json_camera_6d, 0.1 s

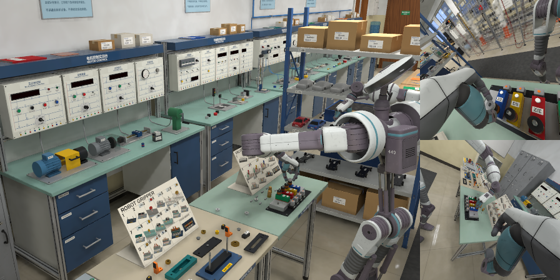R 883 -111 2634, 0 94 34, -93 12 -34, 22, tips 24 29 133, 25 88 135, 9 54 92. L 504 242 2465, 0 94 33, -98 6 -17, 13, tips 21 -33 152, 24 -79 154, 9 -55 88. Base. Camera 1169, 0 -94 -34
{"right": {"position": [0.883, -0.111, 2.634], "rotation": [0.363, 0.316, -0.877, -0.932, 0.119, -0.343], "gripper": 0.022, "thumb": [0.024, 0.029, 0.133], "index": [0.025, 0.088, 0.135], "middle": [0.009, 0.054, 0.092]}, "left": {"position": [0.504, 0.242, 2.465], "rotation": [0.175, 0.329, -0.928, -0.985, 0.057, -0.166], "gripper": 0.013, "thumb": [0.021, -0.033, 0.152], "index": [0.024, -0.079, 0.154], "middle": [0.009, -0.055, 0.088]}, "base": [0.000, 0.000, 0.000]}

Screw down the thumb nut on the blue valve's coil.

{"right": {"position": [0.883, -0.111, 2.634], "rotation": [0.363, 0.316, -0.877, -0.932, 0.119, -0.343], "gripper": 0.022, "thumb": [0.025, 0.029, 0.133], "index": [0.025, 0.088, 0.135], "middle": [0.009, 0.054, 0.092]}, "left": {"position": [0.504, 0.242, 2.465], "rotation": [0.175, 0.329, -0.928, -0.985, 0.056, -0.165], "gripper": 0.000, "thumb": [0.022, -0.049, 0.149], "index": [0.026, -0.063, 0.151], "middle": [0.009, -0.055, 0.088]}, "base": [0.000, 0.000, 0.000]}
